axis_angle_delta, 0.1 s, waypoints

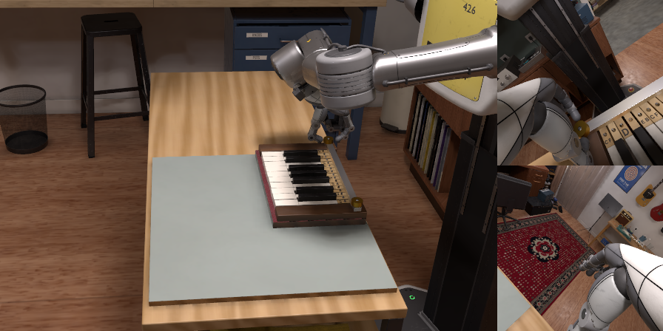R 595 -318 592, 0 0 -100, 100 0 0, 104, tips 9 -10 133, 25 112 135, 7 113 135, -11 113 131. L 310 -167 56, 0 1 -100, 97 -23 0, 17, tips 16 -27 122, 17 -74 124, 7 -47 80, -11 -43 71. Camera 1038 1061 810, -33 -79 -51, -93 37 3

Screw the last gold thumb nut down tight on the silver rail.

right position: -0.1 -0.1 0.0; rotation: -0.88 -0.46 -0.16 0.1
left position: 0.1 0.0 -0.1; rotation: -0.03 0.00 1.00 19.5; gripper: 1.7; thumb: 0.0 0.0 -0.1; index: 0.0 0.1 0.0; middle: 0.0 0.0 0.0; ring: 0.0 0.0 -0.1
